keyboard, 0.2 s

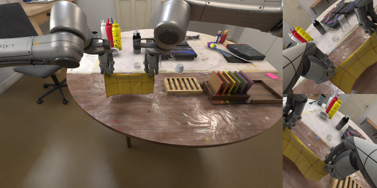R 38 289 445, 0 100 0, -17 0 98, 0, tips 18 47 132, 28 58 135, 6 58 134, -11 55 132. L -136 289 448, 0 100 0, -20 0 -98, 0, tips 19 -52 132, 25 -63 137, 5 -58 135, -11 -53 131. Base. Head 5 42. Camera 411, 0 67 74, 100 0 0

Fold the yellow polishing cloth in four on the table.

-
